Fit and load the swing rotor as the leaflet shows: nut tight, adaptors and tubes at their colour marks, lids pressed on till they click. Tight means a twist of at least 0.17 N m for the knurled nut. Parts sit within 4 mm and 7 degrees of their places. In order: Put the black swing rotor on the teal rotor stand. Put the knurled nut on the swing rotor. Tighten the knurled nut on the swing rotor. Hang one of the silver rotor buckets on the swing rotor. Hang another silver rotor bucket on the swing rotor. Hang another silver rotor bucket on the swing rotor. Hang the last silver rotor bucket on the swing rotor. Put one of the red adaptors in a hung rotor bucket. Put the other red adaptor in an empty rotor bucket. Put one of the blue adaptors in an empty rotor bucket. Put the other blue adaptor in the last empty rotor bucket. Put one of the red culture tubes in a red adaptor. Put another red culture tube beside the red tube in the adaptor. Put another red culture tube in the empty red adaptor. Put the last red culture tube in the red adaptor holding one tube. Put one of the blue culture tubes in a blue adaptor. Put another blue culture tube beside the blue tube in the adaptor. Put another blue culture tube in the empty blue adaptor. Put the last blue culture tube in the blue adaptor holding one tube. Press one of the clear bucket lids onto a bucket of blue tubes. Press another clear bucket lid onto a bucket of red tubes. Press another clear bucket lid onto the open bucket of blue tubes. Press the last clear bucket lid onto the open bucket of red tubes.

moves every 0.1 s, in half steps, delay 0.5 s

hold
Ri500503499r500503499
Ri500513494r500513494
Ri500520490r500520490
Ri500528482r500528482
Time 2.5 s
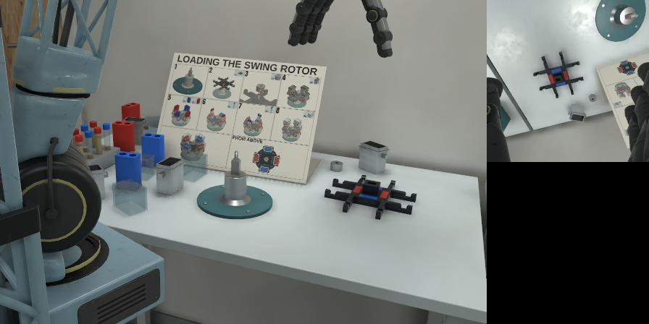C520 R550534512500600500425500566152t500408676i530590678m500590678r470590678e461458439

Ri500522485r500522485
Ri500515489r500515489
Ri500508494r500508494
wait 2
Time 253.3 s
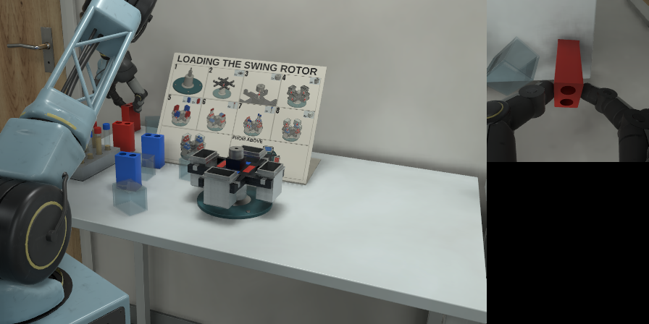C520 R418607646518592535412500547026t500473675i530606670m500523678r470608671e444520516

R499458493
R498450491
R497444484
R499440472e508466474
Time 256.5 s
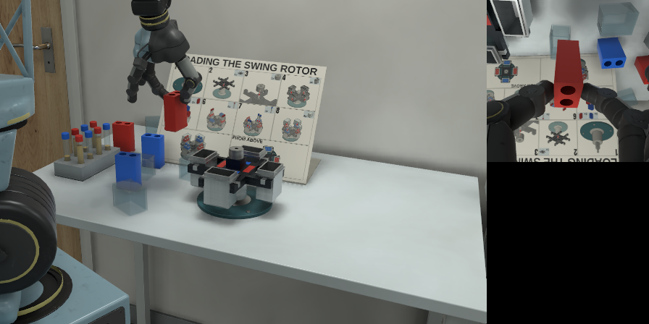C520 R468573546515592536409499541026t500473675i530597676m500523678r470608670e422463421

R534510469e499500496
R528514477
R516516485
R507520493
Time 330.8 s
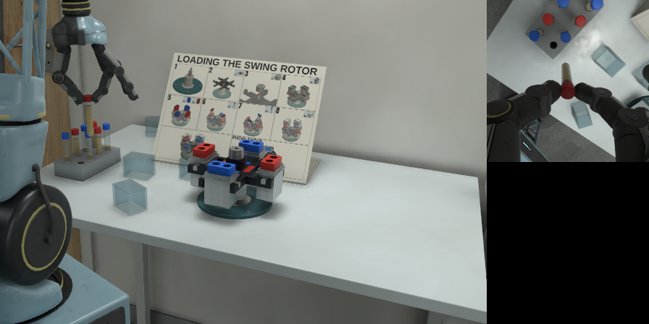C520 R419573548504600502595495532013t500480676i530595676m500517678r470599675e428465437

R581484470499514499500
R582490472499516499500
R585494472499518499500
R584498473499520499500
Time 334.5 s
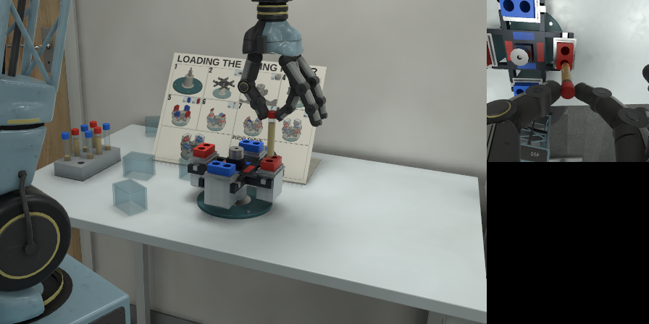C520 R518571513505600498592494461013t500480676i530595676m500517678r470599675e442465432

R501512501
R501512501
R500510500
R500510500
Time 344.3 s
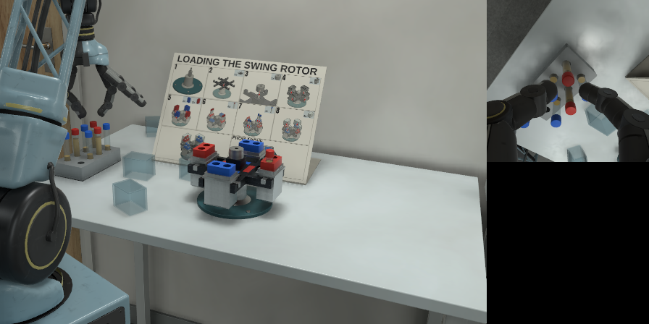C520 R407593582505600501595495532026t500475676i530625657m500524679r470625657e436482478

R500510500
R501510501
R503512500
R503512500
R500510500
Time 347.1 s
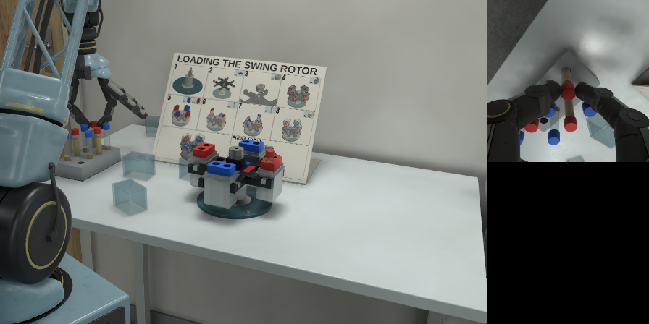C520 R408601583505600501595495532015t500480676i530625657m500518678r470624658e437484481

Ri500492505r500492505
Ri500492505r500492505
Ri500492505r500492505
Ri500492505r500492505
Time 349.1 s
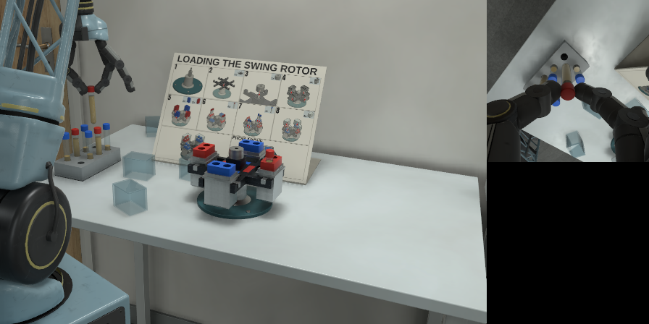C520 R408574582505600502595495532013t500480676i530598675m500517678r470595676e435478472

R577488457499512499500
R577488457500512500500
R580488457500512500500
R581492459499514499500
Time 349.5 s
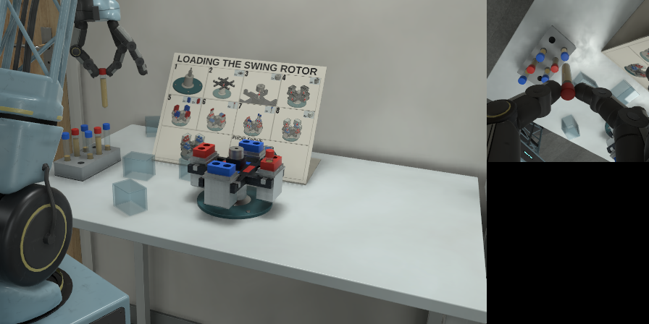C520 R421564575505600502597495525013t500480676i530598675m500517678r470595676e437473462

R580494457499514499500
R579494456499514499500
R580496455500516500500
R582498456500516500500
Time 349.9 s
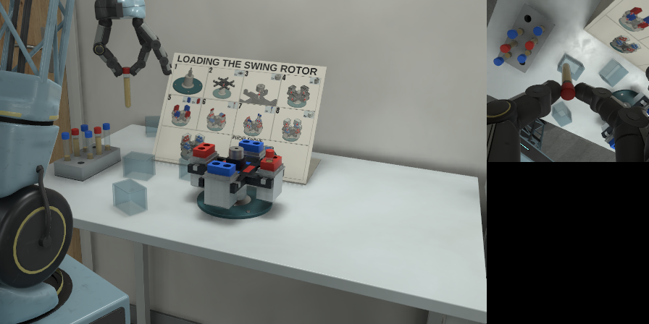C520 R438562566505600501599495516013t500480676i530598675m500517678r470595676e438470451

R582498456499514499500
R579498459499514499500
R579498459499516499500
R580498457500516500500
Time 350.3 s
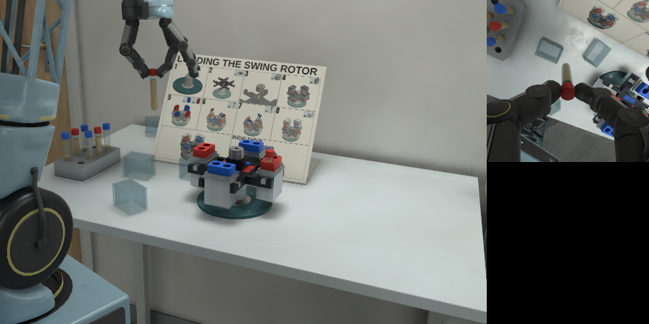C520 R455561557505600501600495505013t500480676i530598675m500517678r470595676e438467444

R579498456500516500500
R577496454499516499500
R576496456499514499500
R579498456499514499500
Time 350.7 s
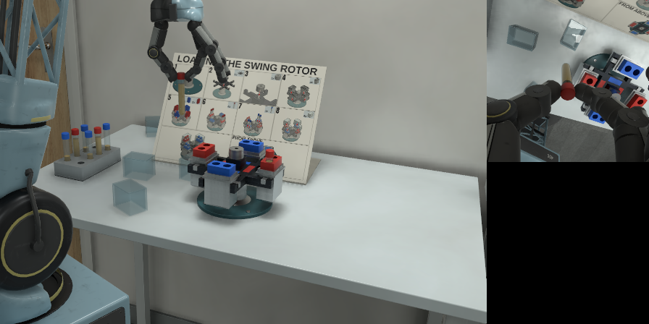C520 R473560547505600500600495494013t500480676i530598675m500517678r470595676e439466438

R577498457500516500500
R574498457500516500500
R569500460499514499500
R564502464499512499500
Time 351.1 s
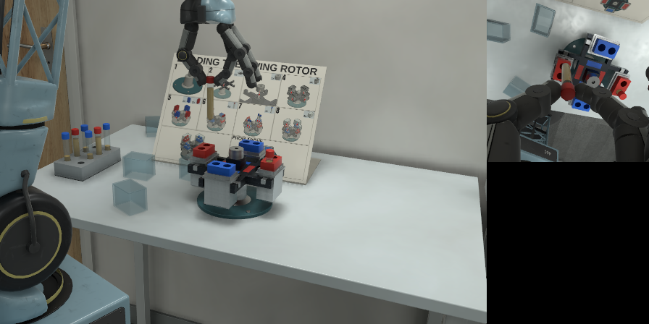C520 R490560538505600499598495482013t500480676i530598675m500517678r470595676e440466435

R560504468499512499500
R554504467500510500500
R545512473500508500500
R538522479499508499500
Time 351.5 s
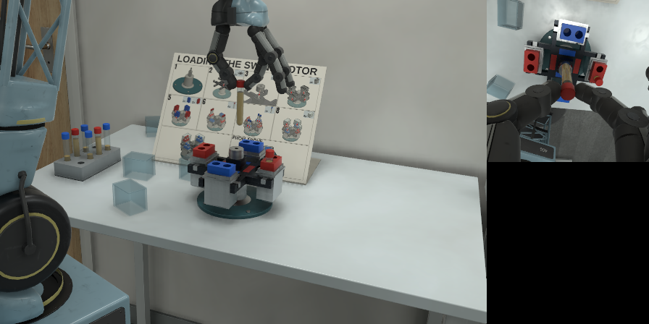C520 R506560529505600499596495471013t500480676i530598675m500517678r470595676e442466434

R526530487
R513532494
R506528495500502500500
R503524497
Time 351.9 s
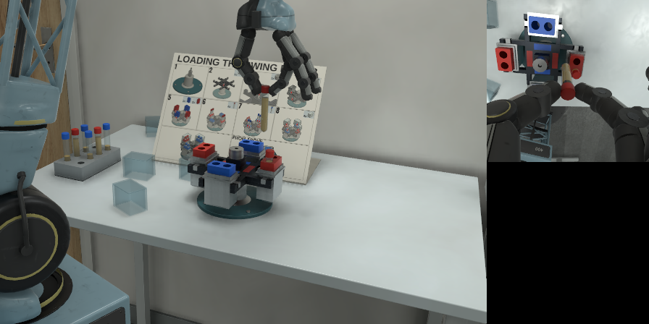C520 R517561522504600498593495464013t500481676i530598675m500517678r470595676e445466434

R501518499
R501512499
R500506500501500499500
R500502500
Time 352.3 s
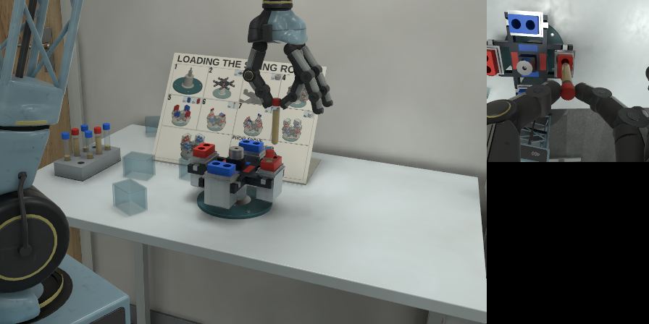C520 R521568520505600498592495462013t500481676i530598675m500517678r470595676e447467435

hold
hold
Rt500507497i500499500m500491497
R500502497
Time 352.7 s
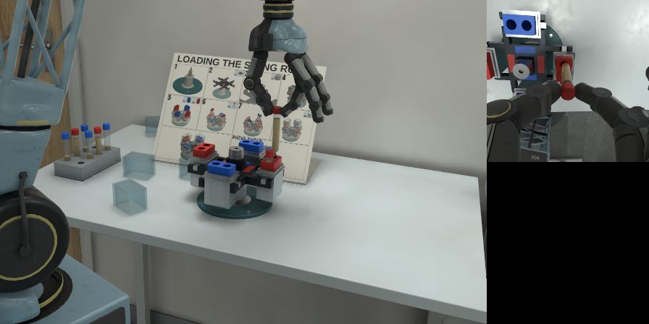C520 R521571520505600498592495461013t500481676i530598675m500517678r470595676e448467436

R500506497
R500508497i500497501
R499510499
R499510499499500501500
R499510499
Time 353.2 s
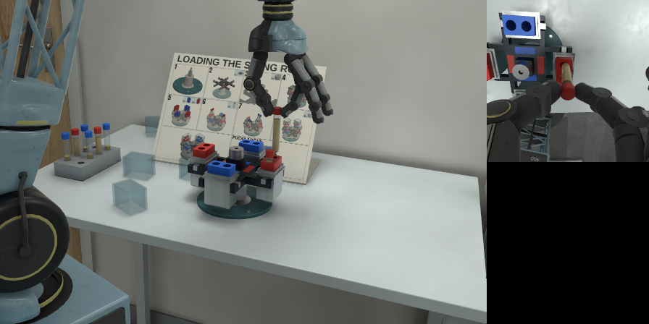C520 R521571520505600498592495461013t500481676i530597676m500517678r470595676e448467436

R500512500
R500512500
R500512500e507500496
R499510499
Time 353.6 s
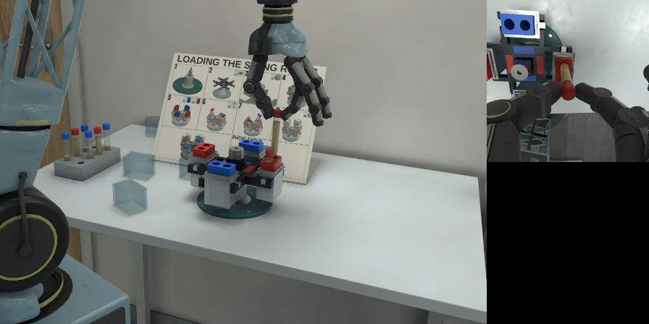C520 R521573519505600498592495461013t500481675i530595676m500517678r470595676e448467436

R499510499
R499512501
R500512500
R500512500
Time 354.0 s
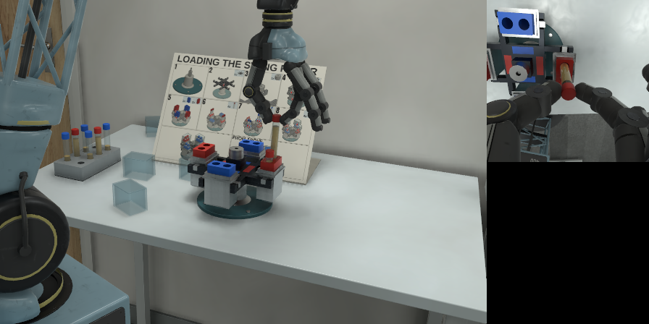C520 R521575519504600497592495462013t500481675i530594676m500517678r470595676e449467436

R500512500
R500512500
R500510500
R500510500
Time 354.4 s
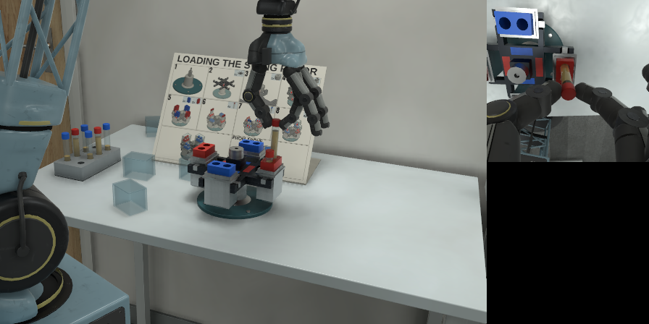C520 R521578519504600497592495461013t500481675i530594676m500517678r470595676e450468436

R500510500
R500510500
R500510500
R500512500
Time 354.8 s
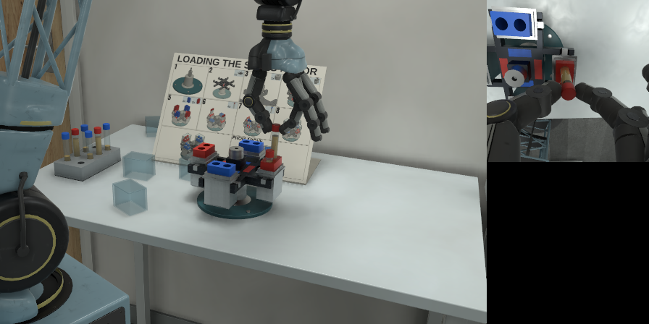C520 R521580519504600497592495461013t500481675i530594676m500517678r470595676e451468437

R500512500
R500512500
R500512500
R499512499
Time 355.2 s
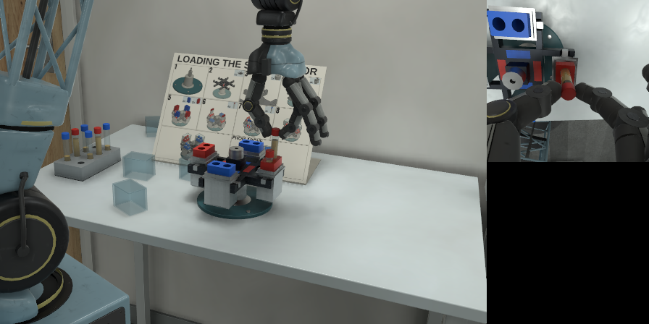C520 R521582519504600497592495461013t500481675i530594676m500517678r470595676e452468438

R499512499
R501510499
R501510499
R500510500
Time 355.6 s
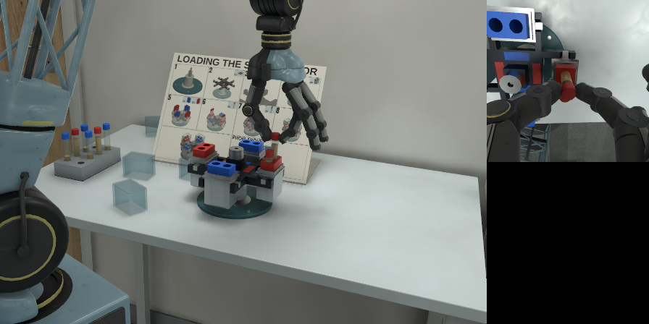C520 R521585519504600497592495461013t500481675i530594676m500517678r470595676e452469439

R500512500
R500512500
R500512500
R500512500
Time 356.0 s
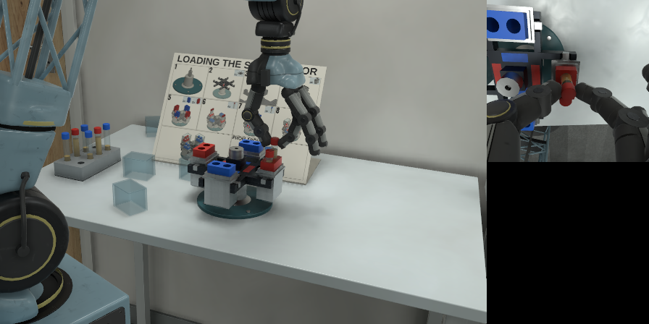C520 R521588519504600497592495462013t500481675i530594676m500517678r470595676e453469439

R501510499
R501508499
R499506499
R500506500
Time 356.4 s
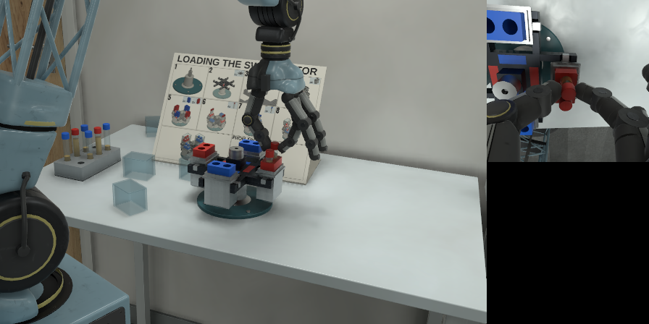C520 R521590519504600497592495462013t500481675i530594676m500517678r470595676e454469440

R500500500
hold
R500500500
hold
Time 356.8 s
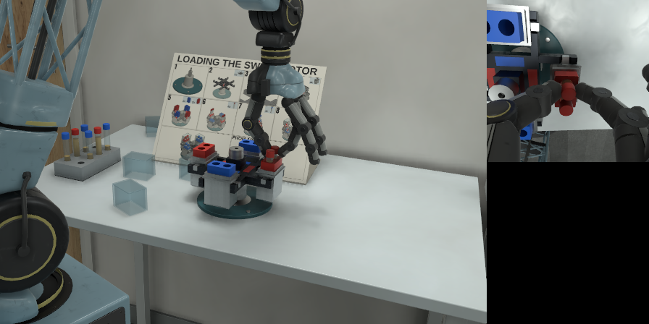C520 R521592519504600498592495462013t500481675i530594676m500517678r470595676e454469440

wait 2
Rt500503499m500495499
Rt500501500m500499500
Rt500499500m500501500
hold
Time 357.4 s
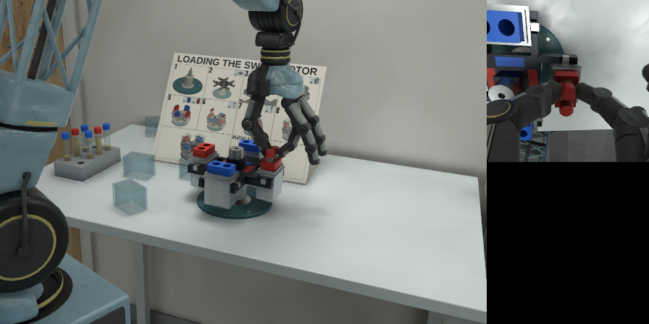C520 R521592519504600498592495461015t500480675i530594676m500519679r470595676e454469440

Rt500499500m500501500
Rt500498500
Rt500495500m500504500
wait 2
Rt500499500i500515492r500514492
Ri500517491r500517491
Ri500520488r500517490
Rt500499500i500516489r500515490
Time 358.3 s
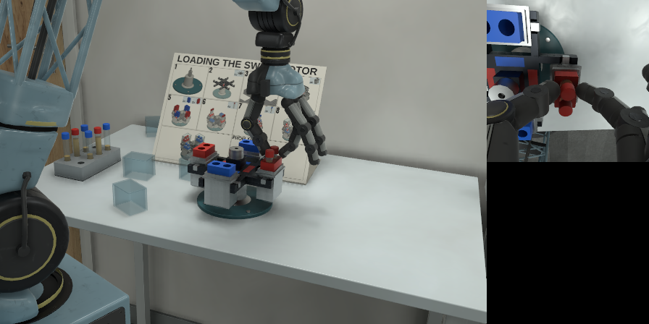C520 R521592519504600498592495461022t500477675i530594676m500522678r470595676e454469440

Ri500513490r500514490
Ri500509493
Ri500505495r500506495
Rr500503498
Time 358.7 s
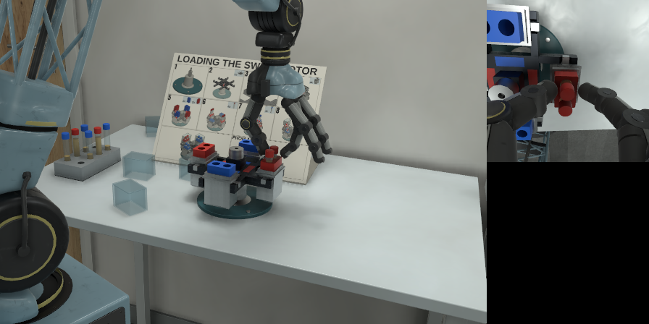C520 R521592519504600498592495461024t500475675i530610668m500523678r470610668e454469440

R500496500i500502499
R499488499
R499476499
R499464501r500501499
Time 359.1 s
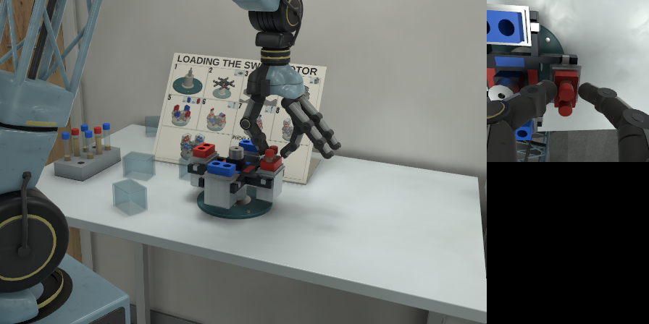C520 R521592519504600498592495461025t500475675i530623658m500523678r470623659e454469440

R493454504500498500500
R483448508500492500500
R468458513500482500500
R454480517500474500500
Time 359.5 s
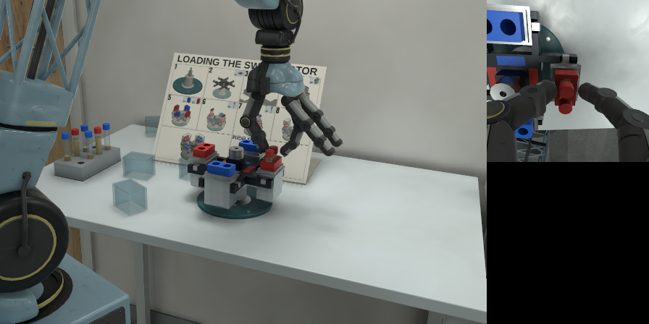C520 R521589519504600498592495461025t500474675i530625657m500523678r470624658e453469439

R444496521500468500500
R442500523500466500500
R445502523499466501500
R445502523499466501500
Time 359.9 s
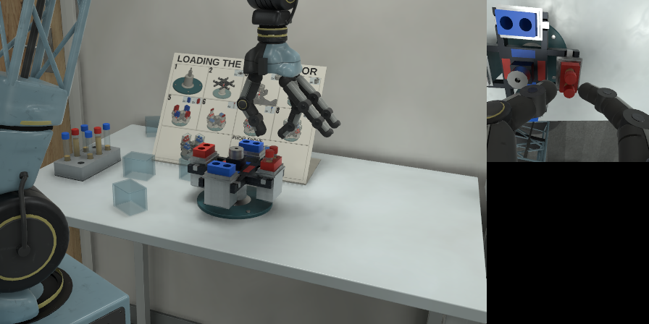C520 R517580521505600498594495468025t500474675i530625657m500523678r470623658e449467436

R442502523501466501500
R441500521501466501500
R442500520500466500500
R442500520500466500500
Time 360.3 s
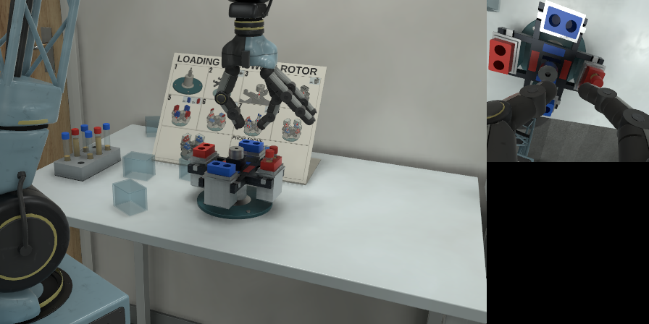C520 R505579525505600499600494492025t500474675i530625657m500523678r470623658e445466435

R442500520500466500500
R444502521501466501500
R444502524501466501500
R442502523499466501500
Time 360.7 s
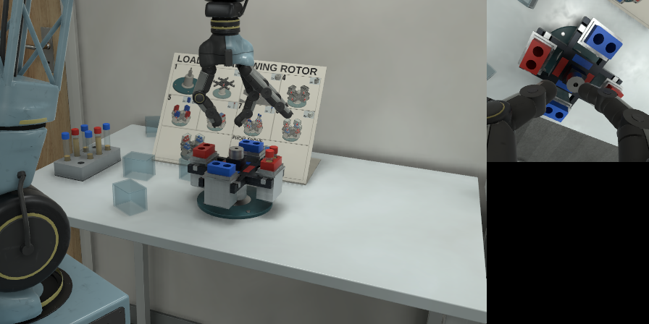C520 R493580530505600500598495518025t500474675i530625657m500523678r470623658e441466434

R442504523499466501500
R442504523501468501500
R439502522501468501500
R441502521500466500500
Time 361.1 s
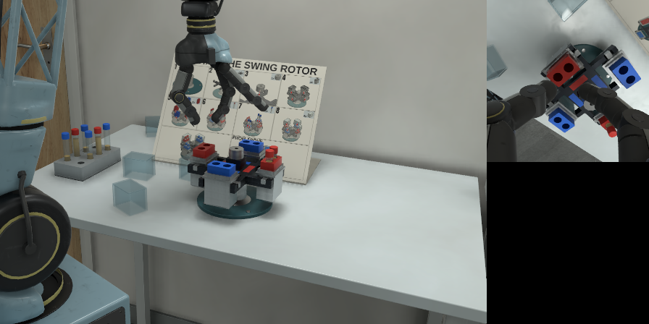C520 R480580535505600502590494542025t500474675i530625657m500523678r470623658e439465434

R441502521500466500500
R442502520501466501500
R442502520501466501500
R442502523500466500500
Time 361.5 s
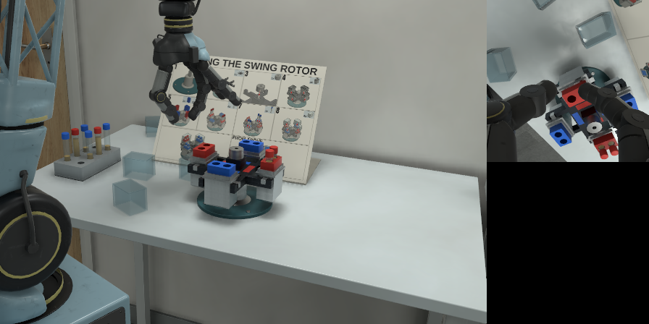C520 R467580540504600503577495564025t500474675i530625657m500523678r470623658e437465435

R441502524500466500500
R444504524500466500500
R445504523501466501500
R445502523501468501500
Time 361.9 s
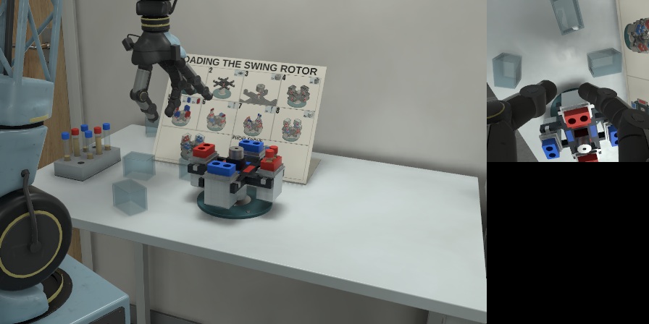C520 R455581544503600504558495581025t500474675i530625657m500523678r470623658e436465436

R444500521500468500500
R442502523499466501500
R442502523500466503500
R444502521501466501500
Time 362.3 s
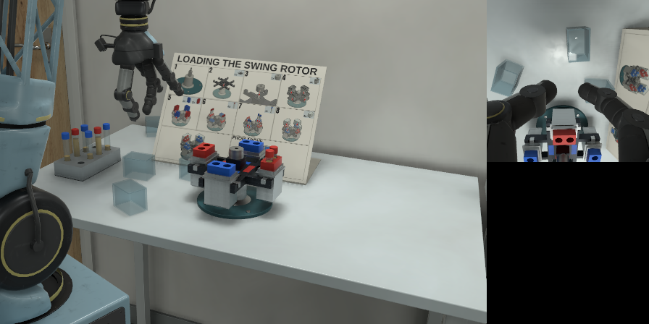C520 R442582549503600505535495594025t500474675i530625657m500523678r470623658e437466440

R444502521500466500500e511508525
R442504523500466500500
R445504523501468501500
R444502521501468501500
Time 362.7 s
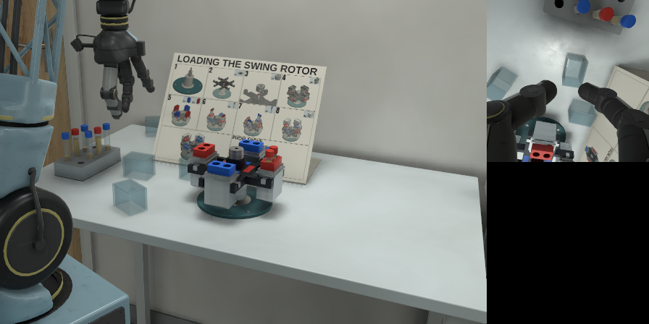C520 R430582554501600505510495599025t500474675i530625657m500523678r470623658e437467445

R447508521500470500500
R451514520500472500500
R455522516501476501500
R464530514501482501500
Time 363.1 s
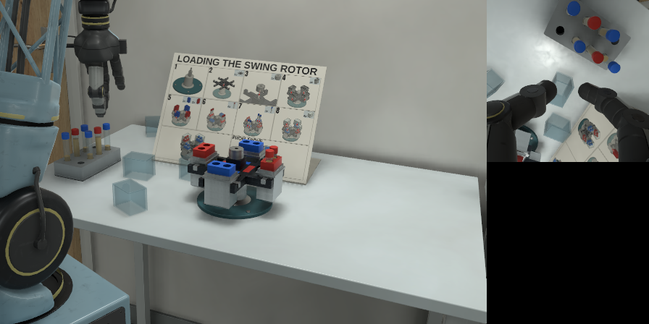C520 R417583559500600505485495599025t500474675i530625657m500523678r470623658e439469451

R471534513500488500500
R475530509500490500500
R483522505
R489514502501496501500
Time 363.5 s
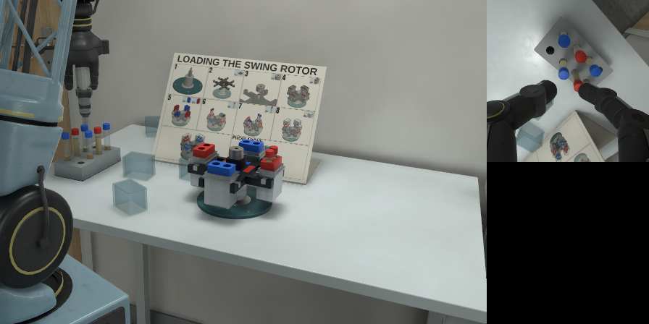C520 R407586563499600505464495593025t500474675i530625657m500523678r470623658e440472458

R493508501
R497504500
hold
hold
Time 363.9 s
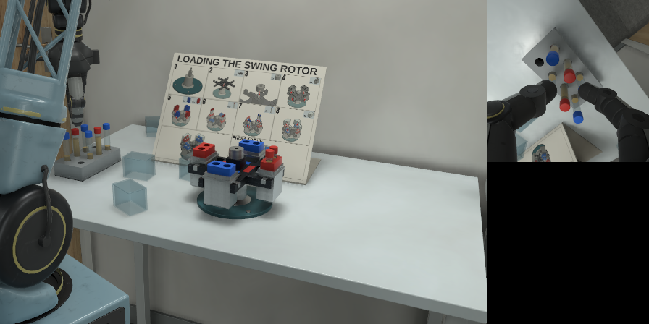C520 R401592565498600504457495590025t500474675i530625657m500523678r470623658e440475464

hold
hold
R500504500
R500508500
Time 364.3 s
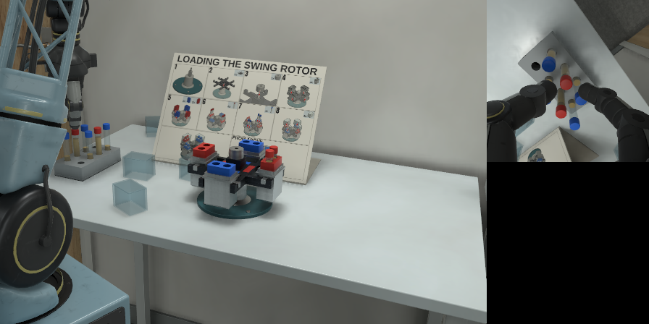C520 R400593565498600505457495590025t500474675i530625657m500523678r470623658e441475465

R501510499
R503510500
R501510501
R500510500
R500510500
R500510500
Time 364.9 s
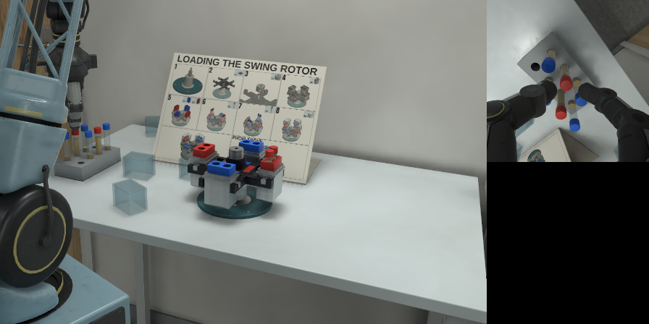C520 R400595566498600505457495590025t500474675i530625657m500523678r470623658e441475465

R501512501
R501510501
R501510501
R500508500
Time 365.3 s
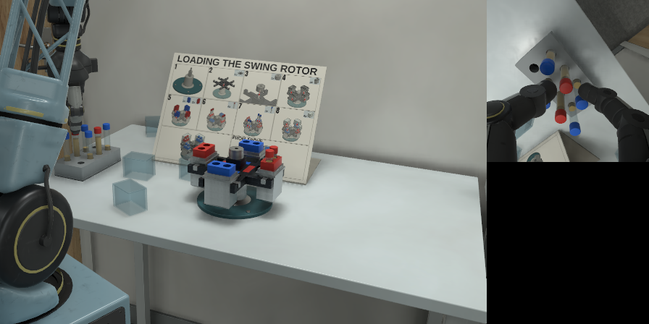C520 R400597566498600505457495590025t500474675i530625657m500523678r470623658e441476467

R501506499
R501504499
hold
hold
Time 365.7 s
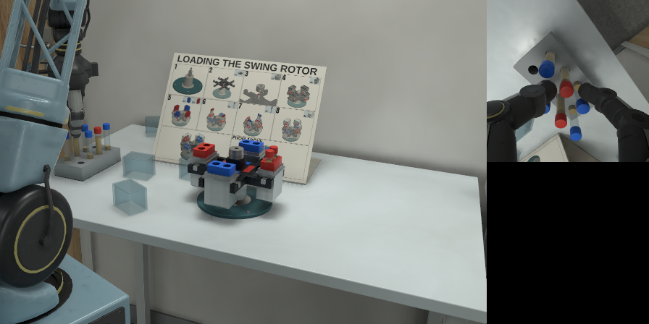C520 R401599566498600505457495590025t500474675i530625657m500523678r470623658e441477468

hold
Rt500502500m500497499
Rt500504500m500494499
Rm500494500
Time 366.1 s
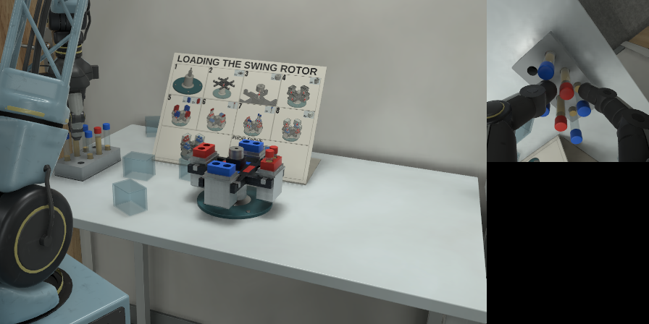C520 R401601566498600505457495590025t500474675i530625657m500523678r470623658e441477468

Rt500504500
Rt500504500m500496500
Rt500504500
Rt500501500i500499501m500496499r500501499
Rt500503499i500495505m500492497r500498501
Rt500505498i500493506m500489496r500493505
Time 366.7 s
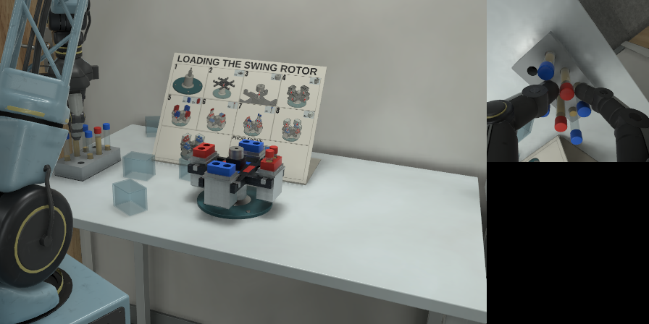C520 R401601566498600505457495590016t500478676i530625657m500518678r470623658e441477468

Ri500493506r500491507
Rt500507497i500492506m500489496r500493505
Ri500492506r500496502
Ri500492506r500499501
Rt500506498i500492505
